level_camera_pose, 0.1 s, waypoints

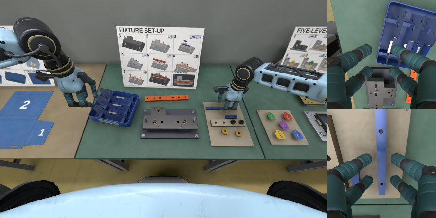R 301 545 364, 0 100 0, 1 0 100, 25, tips 18 -21 131, 19 20 131, -19 21 131, -19 -21 131. L -270 385 279, 0 100 0, 0 0 100, 25, tips 19 21 131, 19 -21 131, -19 -21 131, -19 20 131. Base. Head 0 58. Camera 586, 0 85 53, 100 0 0
R575636341500600500501500600025t500500500i500500500m500500500r500500500 L433596320500600500500500600025t500500500i500500500m500500500r500500500 B500500500 E500500

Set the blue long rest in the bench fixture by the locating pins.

R575641341500600500501500600025t500499500i500500501 L432596320500600500500500600025r500501500 E501500
